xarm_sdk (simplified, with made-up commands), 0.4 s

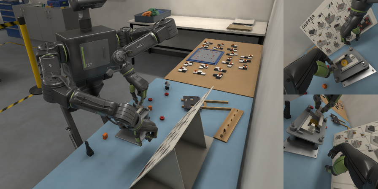R 575 -49 58, 0 0 -100, -10 99 0, 31, tips 15 24 125, 24 70 125, 6 69 125, -10 40 66, -21 39 59. L 426 37 144, 0 1 -100, -92 -40 0, 0, tips 16 -38 124, 16 -57 126, 7 -45 63, -10 -43 56, -22 -42 51. Base. Camera 1116 -468 673, -69 52 -50, 61 79 -2
right.set_servo_cartesian([575.3, -49.1, 58.0, 179.8, 0.0, -174.1])
right.set_gripper_position(272)
right.move_thumb(14.9, 23.8, 124.6)
right.move_index(23.7, 69.6, 125.3)
right.move_middle(6.4, 69.4, 125.1)
right.move_ring(-9.8, 40.2, 65.9)
right.move_little(-21.4, 38.8, 59.4)
left.set_servo_cartesian([425.8, 37.3, 143.8, -179.8, 0.3, -66.7])
left.set_gripper_position(0)
left.move_thumb(16.0, -37.7, 123.7)
left.move_index(16.0, -56.5, 125.6)
left.move_middle(6.8, -45.2, 62.6)
left.move_ring(-10.0, -42.6, 56.1)
left.move_little(-21.7, -41.9, 50.8)
base.move(0.0, 0.0, 0.0)

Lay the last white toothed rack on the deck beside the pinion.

right.set_servo_cartesian([575.4, -49.2, 58.0, 179.8, 0.0, -174.2])
right.set_gripper_position(273)
right.move_thumb(15.0, 23.9, 124.7)
right.move_index(23.7, 69.5, 125.3)
right.move_ring(-9.8, 40.1, 65.9)
right.move_little(-21.2, 38.8, 59.5)
left.set_servo_cartesian([425.0, 37.4, 141.6, -174.0, -0.6, -68.3])
left.move_thumb(17.2, -49.1, 119.6)
left.move_index(18.1, -43.8, 121.1)
left.move_middle(6.8, -45.2, 62.5)
left.move_ring(-10.1, -42.8, 56.0)
left.move_little(-21.3, -42.0, 50.7)
